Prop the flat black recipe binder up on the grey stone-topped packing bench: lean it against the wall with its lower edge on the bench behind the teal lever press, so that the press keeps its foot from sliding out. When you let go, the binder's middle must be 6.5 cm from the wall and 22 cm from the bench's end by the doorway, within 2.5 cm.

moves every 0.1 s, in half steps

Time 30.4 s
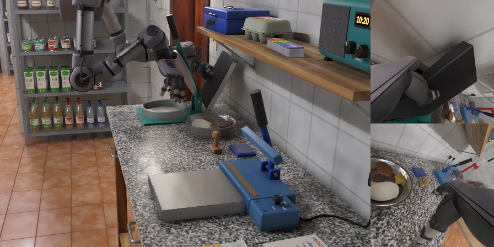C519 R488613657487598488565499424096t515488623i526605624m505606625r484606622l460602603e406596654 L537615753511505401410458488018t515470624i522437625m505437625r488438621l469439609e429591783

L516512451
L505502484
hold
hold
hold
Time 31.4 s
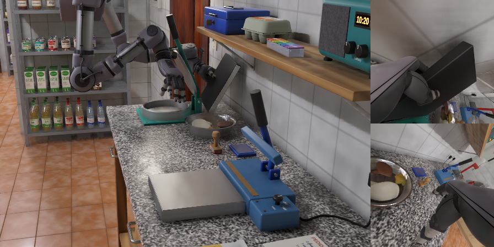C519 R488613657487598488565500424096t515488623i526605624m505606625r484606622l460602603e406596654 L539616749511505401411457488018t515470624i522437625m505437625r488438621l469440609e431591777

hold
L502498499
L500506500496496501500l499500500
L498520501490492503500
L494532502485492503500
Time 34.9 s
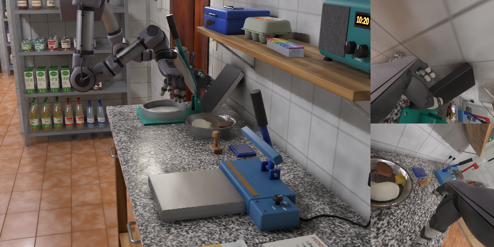C519 R488613657487598488565500424096t515488623i526605624m505606625r484606622l460602603e406596653 L529624773519496402419442487055t515488624i524419625m505418625r486418622l464417609e423591795

L424472573t500502500i500498500m500499500r500499500l500499500
L418468570t500504500i500496500m500496500r500496500l500499501
L421470565t500505500i500496500m500496500r500495500l500498501
L451480541
L482492516
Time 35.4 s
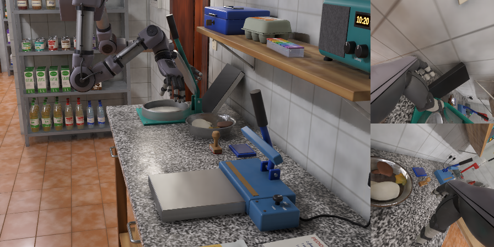C519 R488613657487598489565500424096t515488623i526605624m505606625r484606622l460602603e406596653 L511617790519496402419442486067t515494624i524413625m505413625r486412622l464413610e403586813

Lt500501500i500499500l500498499
hold
hold
hold
hold
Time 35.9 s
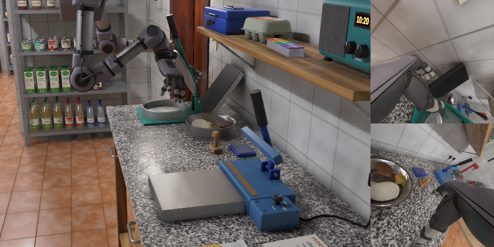C519 R488613657487598488565500424096t515488623i526605624m505606625r484606622l460602603e406596654 L511617789519496402419443487068t515495624i524412625m505412625r485411622l464415610e403586814

hold
hold
hold
hold
hold
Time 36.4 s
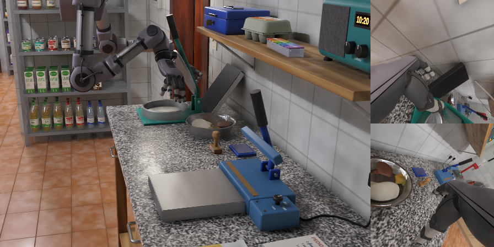C519 R488613657487598488565500424096t515488623i526605624m505606625r484606622l460602603e406596654 L511617789519496402419443487068t515495624i524412625m505412625r485411622l464415610e403586814

done
